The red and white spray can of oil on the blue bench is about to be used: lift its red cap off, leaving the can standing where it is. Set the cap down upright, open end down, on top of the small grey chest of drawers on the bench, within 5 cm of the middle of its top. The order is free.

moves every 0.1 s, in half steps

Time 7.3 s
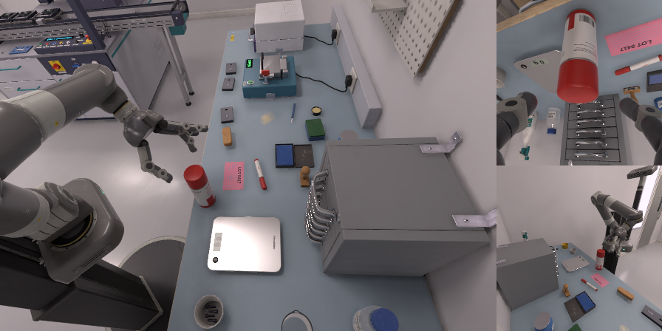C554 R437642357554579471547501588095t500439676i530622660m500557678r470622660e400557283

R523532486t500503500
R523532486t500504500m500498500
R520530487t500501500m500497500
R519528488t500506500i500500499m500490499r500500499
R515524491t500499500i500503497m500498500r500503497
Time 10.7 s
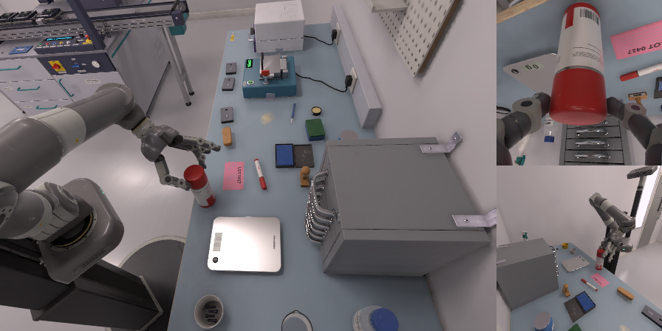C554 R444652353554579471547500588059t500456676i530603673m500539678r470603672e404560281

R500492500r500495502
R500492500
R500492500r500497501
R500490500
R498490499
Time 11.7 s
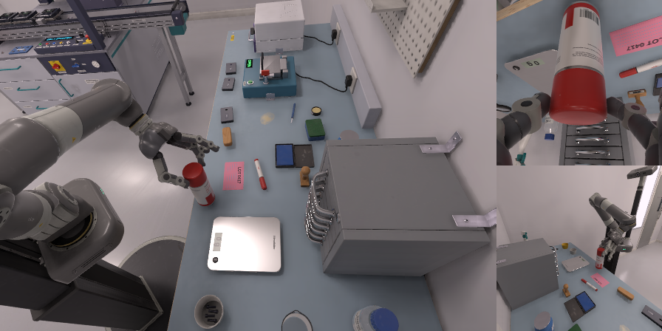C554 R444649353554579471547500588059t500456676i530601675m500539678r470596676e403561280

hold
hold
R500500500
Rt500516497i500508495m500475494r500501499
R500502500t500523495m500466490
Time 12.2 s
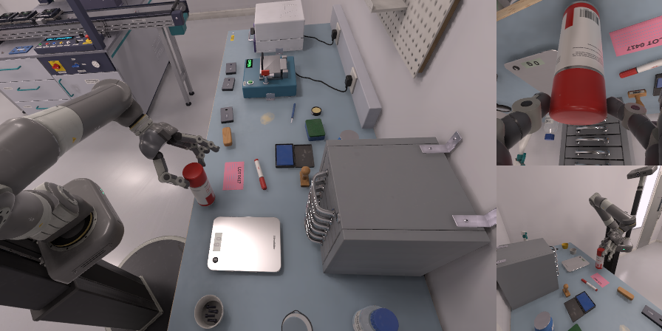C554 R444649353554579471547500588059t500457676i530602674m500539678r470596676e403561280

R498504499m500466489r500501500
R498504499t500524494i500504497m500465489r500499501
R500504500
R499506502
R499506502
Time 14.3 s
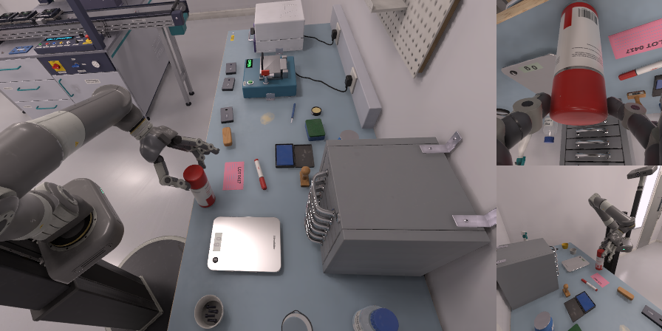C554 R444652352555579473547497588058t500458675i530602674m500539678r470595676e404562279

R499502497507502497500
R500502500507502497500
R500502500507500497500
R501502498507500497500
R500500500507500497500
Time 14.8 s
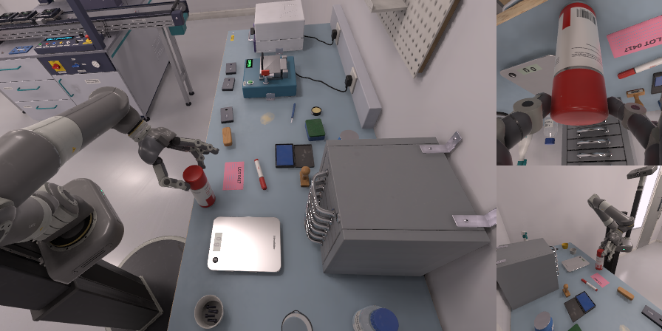C554 R444652352556579475547494588058t500458675i530602674m500540678r470595676e404563276

R499500502507500497500
hold
R502502501504500498500
hold
R502502501
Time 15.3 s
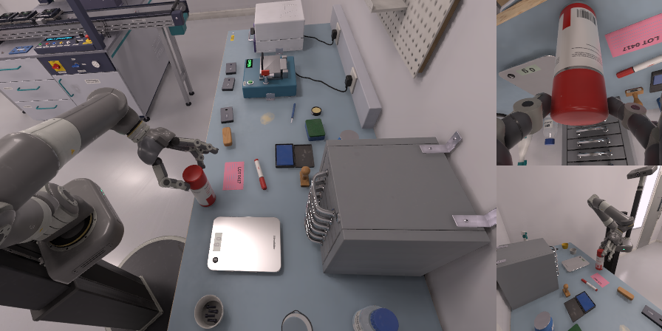C554 R444652352557579477547492588058t500458675i530602674m500540678r470595676e404564275

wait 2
R502502501504500498500
hold
R500502500507500497500
R500504500508500495500
R501504498508500495500
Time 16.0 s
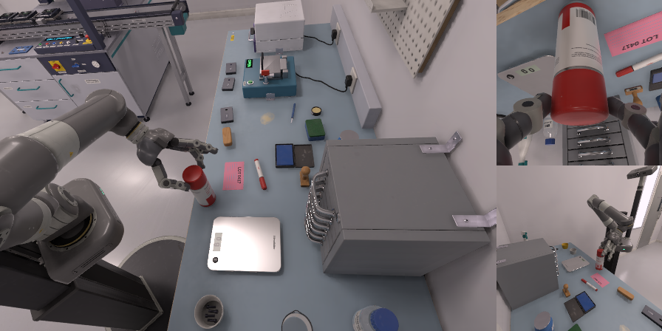C554 R443652351558578478547490588058t500459675i530602674m500540678r470595676e403564274

R500506500508500495500
R502506501509500496500
R502506501509500496500
R503506499509500496500
Rt500521496r500499500
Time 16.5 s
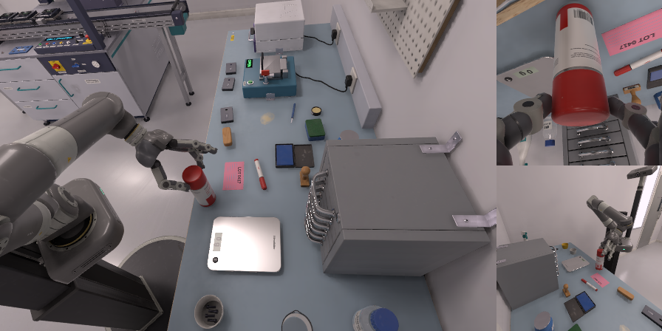C554 R443652351559578481547486587058t500459675i530602674m500540679r470595676e403566271

R502504501508500495500
hold
R503504502507500497500
hold
Rm500462487
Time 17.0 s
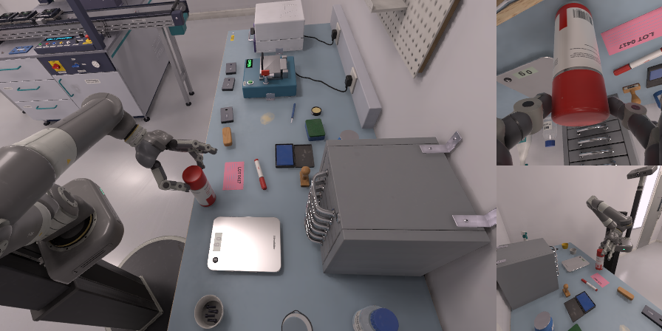C554 R443652351560578481547485587058t500459675i530602674m500540679r470594676e403566271

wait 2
R503504502504500498500
hold
R502504504500500500500
R503502507499500502500
R505502508496500502500
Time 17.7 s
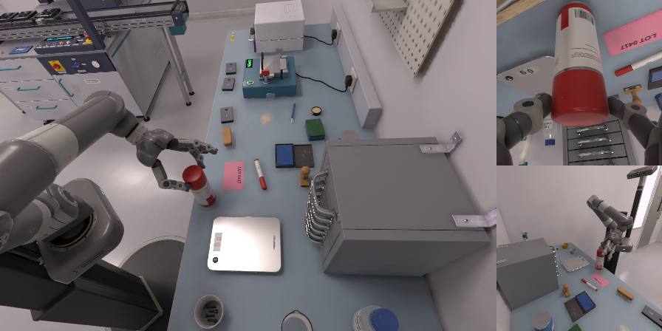C554 R444652352558578479547488588058t500459675i530602674m500540679r470594676e403565273

R504500505493500503500
R503500507493498503500
R501498506493500503500
R502498504493500503500
R502498504495500504500
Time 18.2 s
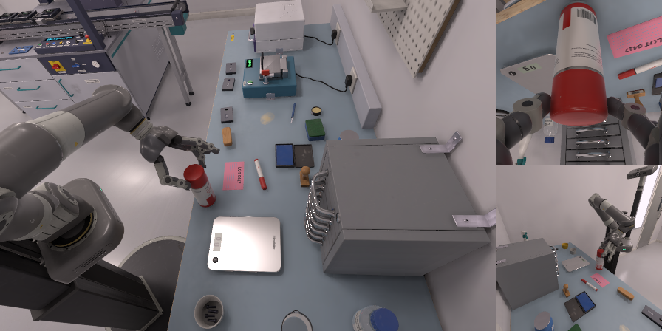C554 R444652353556579473547497588058t500458675i530602674m500539678r470594676e404561280

R501496503496500502500
R500498500496500502500
hold
hold
R500498500
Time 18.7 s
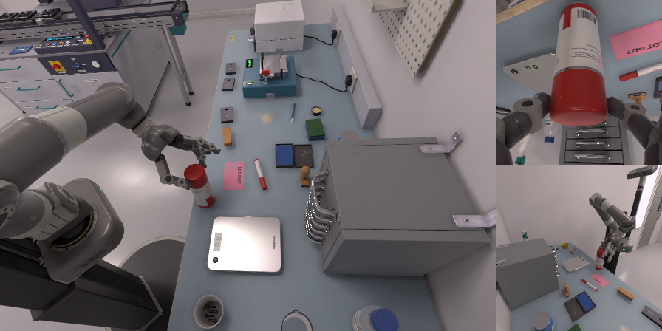C554 R445652353554579471547500588058t500458675i530602674m500539678r470594676e404560281

hold
hold
R498500499501500498500
R497500498
R498500496503500499500
R498500496503500499500
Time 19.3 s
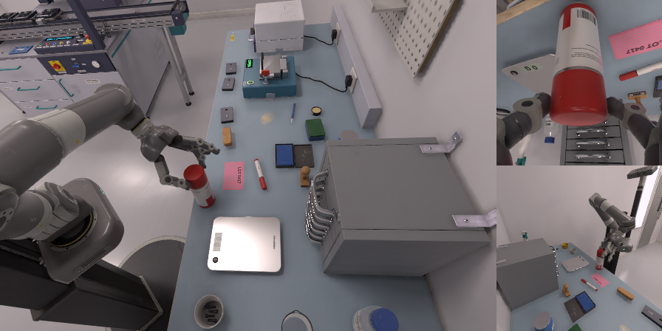C554 R444652353554579472547498588058t500458675i530602674m500539678r470594676e404561280

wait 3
R500500500
hold
hold
Rt500512498i500503498m500481496
Rt500501500i500501500m500499500
R500502500t500498500m500501500
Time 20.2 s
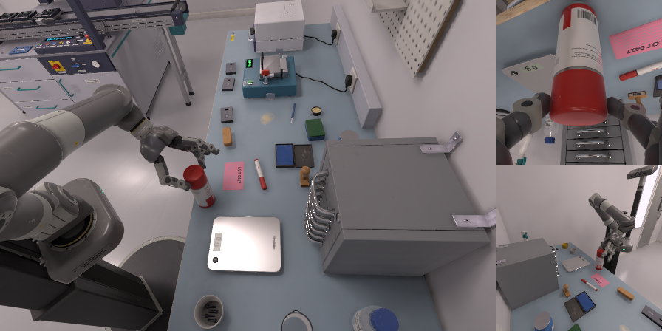C554 R444652352555579472547498588059t500457676i530601675m500539678r470594676e404561280

Rt500497500i500501499m500502500
Rt500497500m500503500
R500500500t500493500i500507496m500509500r500509496
Rt500488500i500515490m500511500r500519490
Rr500520489
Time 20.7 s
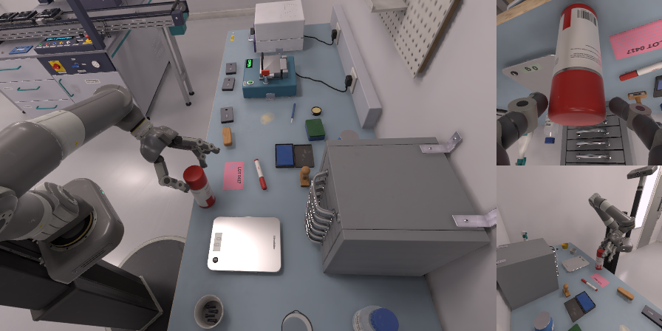C554 R444652352555579472547498588074t500450676i530608670m500547678r470602673e404561280

Rt500495500i500510493r500518488
Ri500508493r500513490
Rt500502500i500507494r500510492
Ri500505496
Ri500509492r500503497
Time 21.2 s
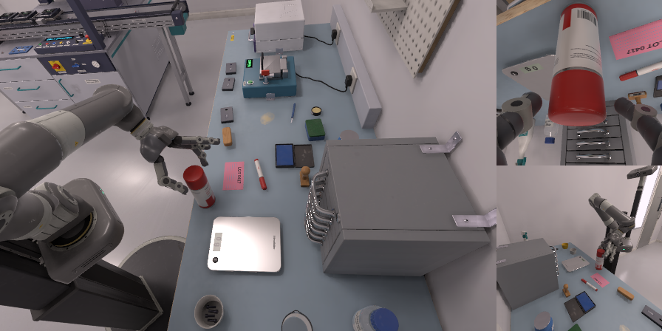C554 R444652352555579472547498588084t500445676i530619662m500552678r470624658e404561279

Ri500505496
Ri500504497
R500504500502502501500r500501499
R499508502502506504500
R499510502503510507500
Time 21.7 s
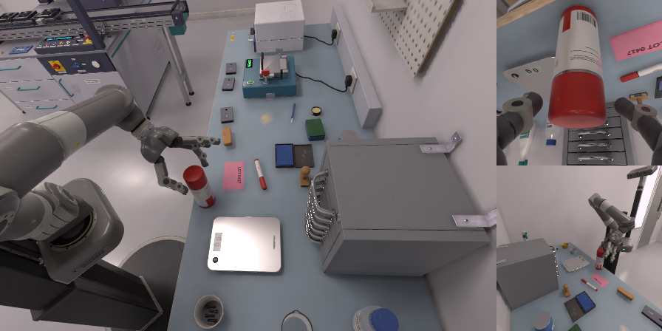C554 R444653352553580472549498587083t500445676i530624657m500552678r470625657e405562280

R499514502504514509500
R498516503505516510500
R498518503507516511500
R498518503507516511500e526520500
R499514502506514509500e523520501
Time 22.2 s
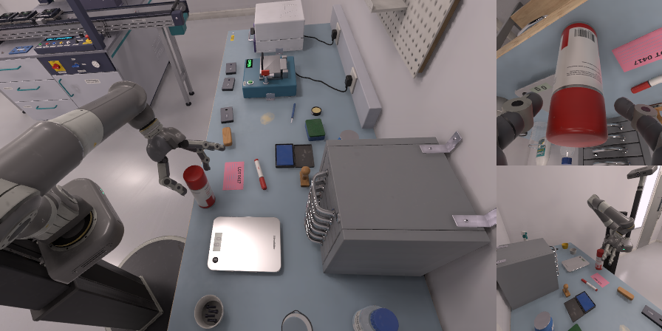C554 R443658353541586469561499579083t500445676i530625657m500552678r470625657e410565281

R499514502505514508500
R497512501505510508500
R497508501503508507500
R500504500
hold
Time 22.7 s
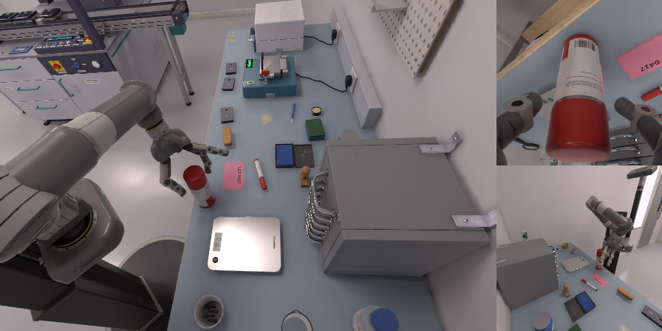C554 R443661353533589469568501573083t500445676i530625657m500552678r470625657e413568282

R500500500
hold
hold
R499500502498500499500t500502500m500497500
Rt500508500i500496503m500488499r500496504
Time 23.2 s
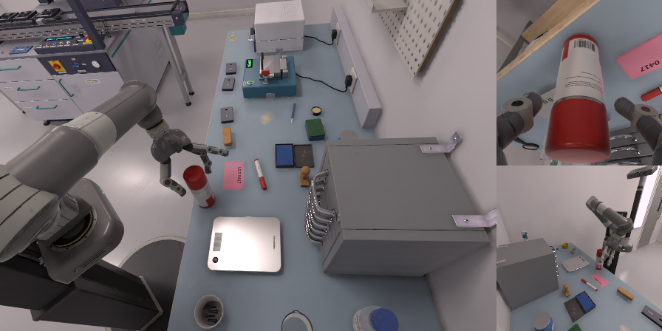C554 R443661353533589468568501573083t500446676i530625657m500552678r470625657e413567282

R500498500499500497500t500502500i500500501m500497500r500500501
Rt500510499i500496503m500487498r500496504
Rt500500501i500503498m500503500r500501499
Rt500499500
Rt500503500m500500501
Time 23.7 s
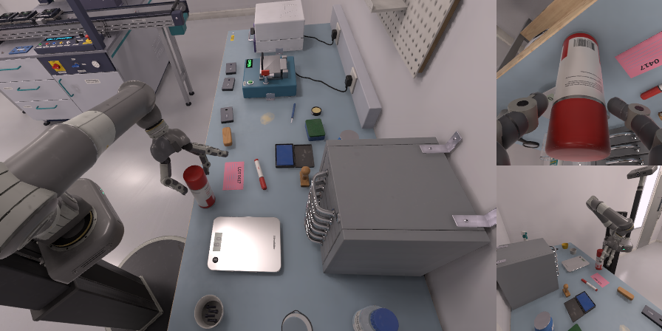C554 R443660354534588468568500573070t500451676i530625657m500545678r470622659e413567282

Rt500516500m500491501r500494505
Rm500491501r500488509
Rm500491500r500490508
Rt500515499m500489500r500488509
Rt500519497m500488499r500487508
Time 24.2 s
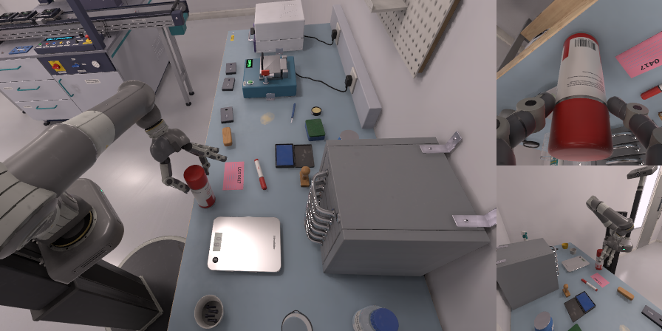C554 R443660353534588468568500573059t500461677i530625657m500543679r470609670e413567282

Rt500520496r500487508
Rt500522494r500486507
Rt500523493r500486507
Rt500522492r500486506
Rr500490504
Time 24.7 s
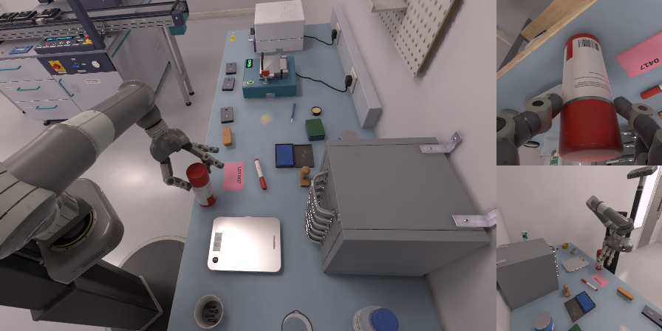C554 R443660353534588468568500573057t500470675i530625657m500551680r470586682e413567282

hold
hold
Rt500494500m500492500r500501499
Rt500484500m500499500r500506498
Rt500484501r500506497
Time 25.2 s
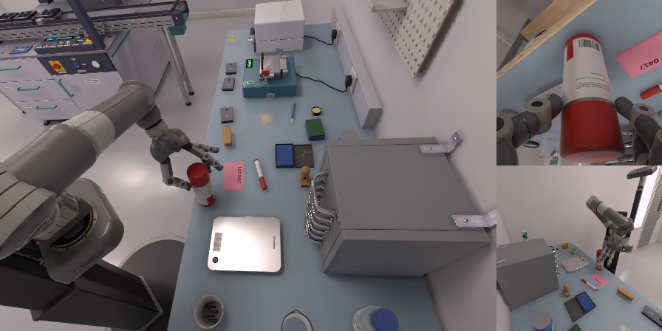C554 R443660353534588468568500573060t500467674i530625657m500551680r470582683e413567282

Rt500483500m500502500r500503498
Rt500483499r500502499
Rt500494500r500497501
Rt500501501r500495501
Rt500506501r500496501
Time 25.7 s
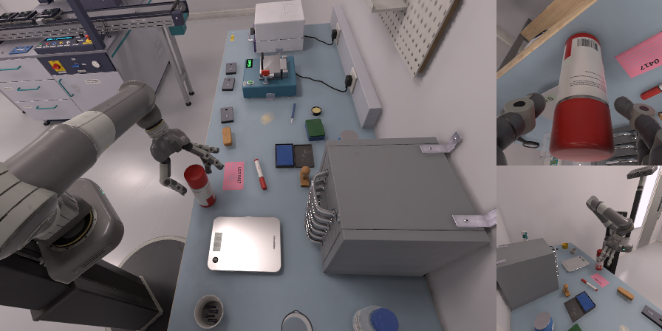C554 R443660353534588468568500573079t500450675i530625657m500552680r470583683e413567282

Rt500505501r500497500
Rr500496501
Rr500495501
Rr500495501
Rt500504501m500492499r500505497
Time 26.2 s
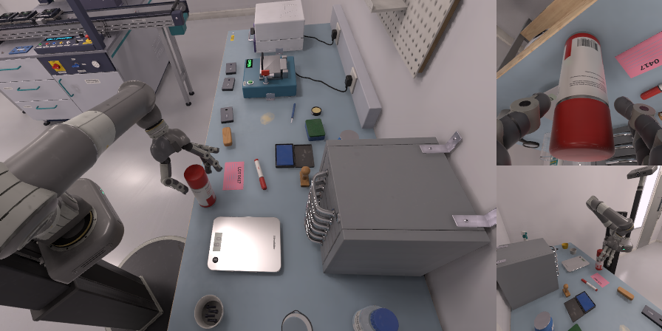C554 R443660353534588468568500573074t500455676i530625657m500552680r470576684e413567282

Rt500504500m500486499r500500499
Rm500486499r500485503
Rt500502500m500487498r500485503
Rt500502500m500486498r500485503
Rt500503500m500486498r500485502
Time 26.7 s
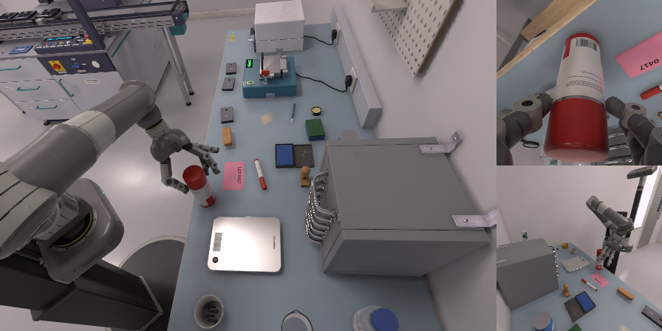C554 R443660354534588468568500573060t500457676i530625657m500540679r470563686e413567282

Rt500506500m500486498r500487501
Rt500508499r500489500
Rt500511499m500486498r500493500
Rt500514498r500494499
hold
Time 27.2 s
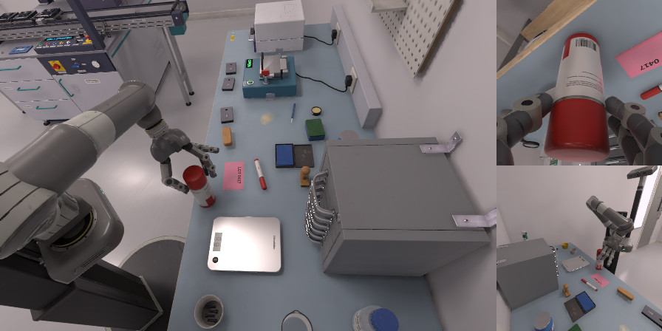C554 R443660354534588468568500573059t500459676i530625657m500540680r470548686e413567282

hold
Rt500502499m500490498r500506498
Rt500504497r500506498
hold
Rt500506497m500491498r500502498
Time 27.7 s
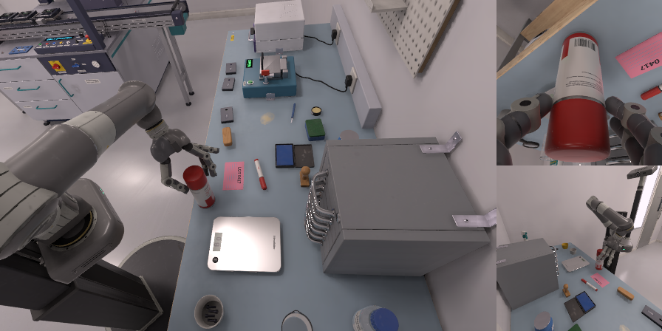C554 R443661353534588468568500573059t500457675i530625657m500540679r470552684e413567282

Rt500510497r500500498
Rt500514497r500499498
Rt500517497r500497499
hold
hold
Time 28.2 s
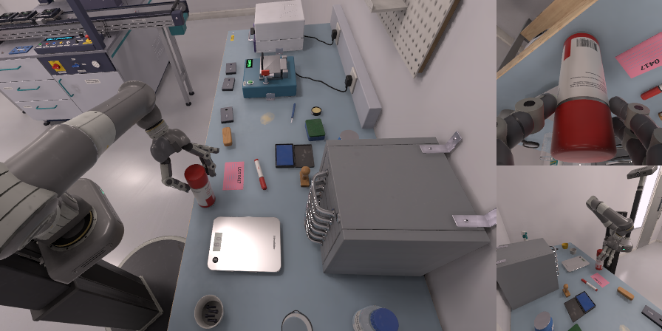C554 R443660353534588468568500573058t500463674i530625657m500545679r470549682e413567282

Rt500496502r500496499
Rt500494502
Rt500493502m500487498r500496498
Rt500498501m500491499r500492498
Rt500505499m500492501r500489500
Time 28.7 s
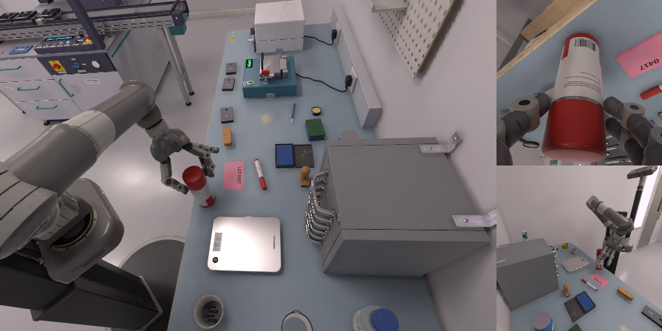C554 R443660354534588468568500573060t500455677i530625657m500538679r470542680e413567282

Rt500510497
Rt500512498r500492501
Rt500514497r500490500
Rt500516497r500489499
Rt500517496
Rt500518496
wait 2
